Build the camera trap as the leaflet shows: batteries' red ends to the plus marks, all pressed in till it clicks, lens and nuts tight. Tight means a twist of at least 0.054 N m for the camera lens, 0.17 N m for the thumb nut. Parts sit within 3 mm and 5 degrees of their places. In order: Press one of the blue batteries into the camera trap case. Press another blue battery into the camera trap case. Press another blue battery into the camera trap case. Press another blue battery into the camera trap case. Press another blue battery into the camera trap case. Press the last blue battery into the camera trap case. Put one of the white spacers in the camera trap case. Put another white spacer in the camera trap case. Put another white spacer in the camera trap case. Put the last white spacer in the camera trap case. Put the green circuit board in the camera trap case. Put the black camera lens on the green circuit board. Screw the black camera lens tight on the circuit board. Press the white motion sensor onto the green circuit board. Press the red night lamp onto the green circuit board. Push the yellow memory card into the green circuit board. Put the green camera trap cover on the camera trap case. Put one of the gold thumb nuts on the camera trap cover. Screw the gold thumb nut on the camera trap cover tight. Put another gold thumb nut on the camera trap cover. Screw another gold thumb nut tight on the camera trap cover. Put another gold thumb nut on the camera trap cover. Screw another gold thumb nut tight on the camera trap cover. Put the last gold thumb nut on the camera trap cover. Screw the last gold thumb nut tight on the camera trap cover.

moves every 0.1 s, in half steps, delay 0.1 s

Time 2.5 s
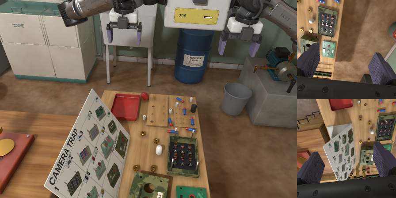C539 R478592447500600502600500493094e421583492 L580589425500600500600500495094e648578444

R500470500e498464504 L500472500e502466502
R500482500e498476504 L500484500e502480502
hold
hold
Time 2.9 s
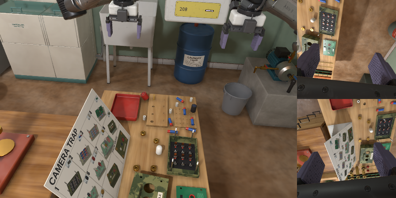C539 R478587447500600502600500493094e421576493 L580584425500600500600500495094e649571444

hold
hold
R500500500
B501500497
B505500488
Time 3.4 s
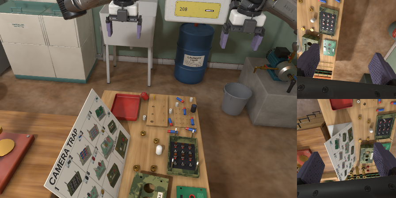C539 R478587447500600502600500493094e421576493 L580584425500600500600500494094e648571444

B512500473
B519500458
B524501445
B528502435
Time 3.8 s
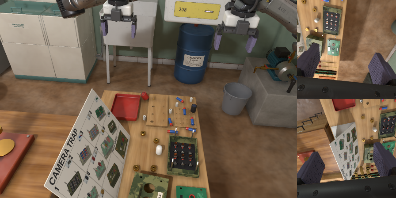C539 R472588448500600502599500487094e417576498 L572584420500600500599500488094e641571434

B532503427
B534505423
B533507423
B531508427
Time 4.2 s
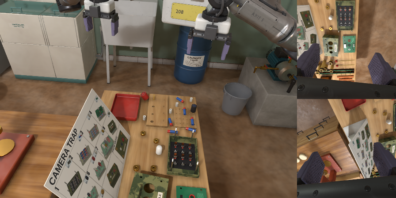C539 R454587455501600502594500467094e411576515 L546584408500600500595500468094e617571408

B527509434
B523509443
B518507455
B512505470
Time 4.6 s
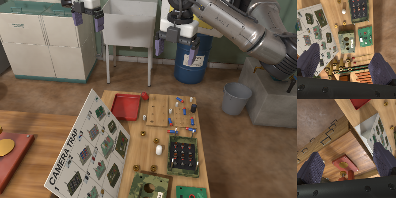C539 R440587465501600502586500448094e410576534 L521584400500600500586500449094e588571384

B505503486
hold
hold
hold
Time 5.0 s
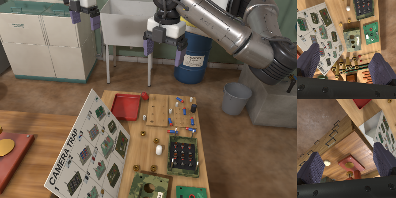C539 R438588468502600502583500445094e411576536 L516584399500600500584500446094e585571382

hold
hold
L505510511500508500460e510490497
L510528521498516498460e517486496
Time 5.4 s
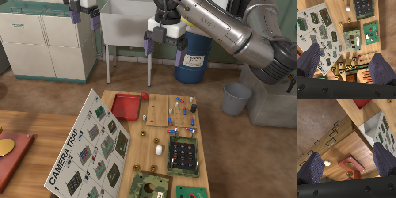C539 R438587468501600502584500445094e411576536 L516584399500600500584500446094e585571382

L518566532497524496460e531480494
L524602537497532496460e535476494
L529618540497536496460e533490496
L532618538497536496460
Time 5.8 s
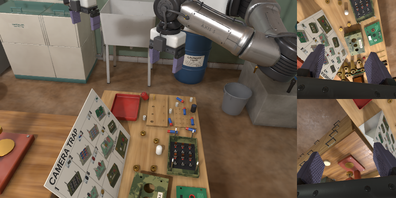C539 R438588468501600502584500445094e411576536 L520599405502600498572497431068e592567380

L529616542497536496462
L527618544497536496500
L525616545494538497500
L527616544494538497500
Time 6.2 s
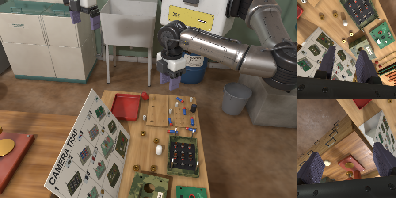C539 R438587468501600502584500445094e411576536 L525623413504600494552492415032e594579382

L529616544494536497500e505556513
L531614544494536497500e502552514
L527614544494536499500e504564521
L525616545494536499500e503576527
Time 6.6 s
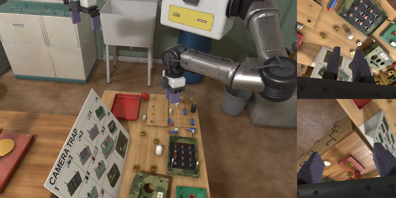C539 R438587468501600502583500445094e411576536 L529644420504599489531488406026e594588384

L525616547494536499500
L525614547494538499500
L519608541494536499500
L516598536496532500500
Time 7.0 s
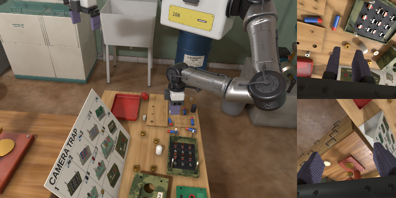C539 R438587468501600502584500445094e411576536 L534670431500599483502483401026e594606391

L511576525496520500500e489534521
L506550515498510502500
L499524506
L500508502
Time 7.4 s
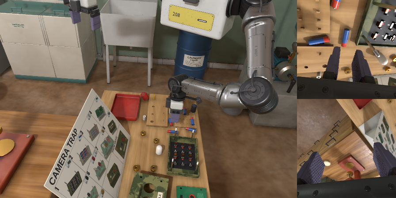C539 R438587468501600502584500445094e411576536 L536685435498598481489481402026e592611395

hold
hold
hold
L500520498
L499540494
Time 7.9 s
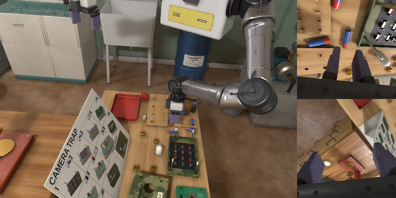C539 R438587468501600502584500445094e411576536 L535685435498598481489481402026e592611395

L497550492
L497548492
L497542492
L499534494
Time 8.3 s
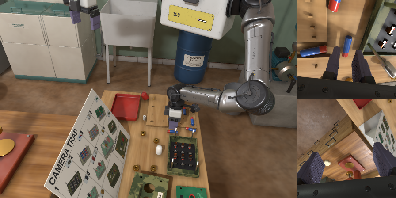C539 R438587468501600502584500445094e411576536 L535696433498598481489481402026e592616398

L498526496
L500520498
L500512498
hold
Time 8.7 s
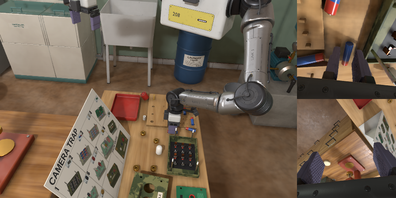C539 R438587468501600502584500445094e411576536 L535700433498598481489481402026e592617399

hold
L500500500500500500483
hold
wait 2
L500502500
